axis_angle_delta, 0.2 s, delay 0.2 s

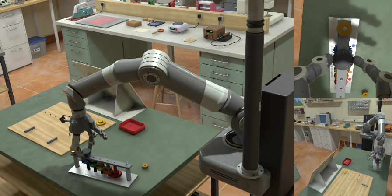R 638 320 114, 0 0 -100, 25 -97 0, 38, tips 0 -32 176, 30 113 166, 0 29 178, -30 114 166. Base. Camera -591 1182 1042, 63 -65 -43, -74 -66 -8

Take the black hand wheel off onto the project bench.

position: 1.4 -1.2 2.4; rotation: 0.00 0.00 -1.00 9.4; gripper: 2.3; thumb: 0.0 1.5 -0.4; index: 0.0 -0.7 0.5; middle: 0.0 -2.3 -0.7; ring: 0.0 -1.4 0.9
base: 0.0 0.0 0.0
